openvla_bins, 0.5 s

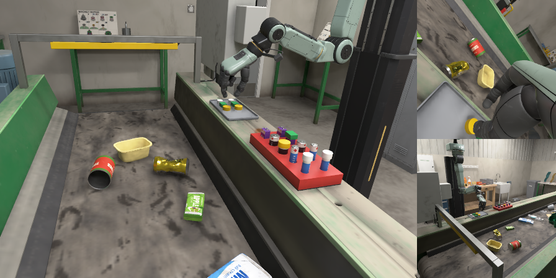R 86 -173 1140, -11 78 62, -95 10 -30, 14, tips 20 33 149, 20 80 150, 8 53 89, -13 48 79. Base. Camera 590, 5 -91 -41

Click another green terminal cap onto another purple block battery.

113 123 178 126 127 135 32 128 128 128 128 128 128 128 128 128 128 128 128 128 128 128
